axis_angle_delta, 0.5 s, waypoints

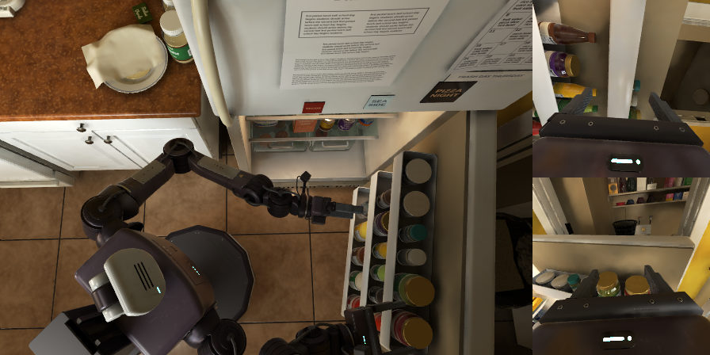R 398 -476 1158, 78 -59 -21, -60 -80 0, 83. L 557 -253 978, 59 -81 0, 0 0 100, 104. Camera 298 -168 1988, 16 16 -97, 69 -72 0

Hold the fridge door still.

done
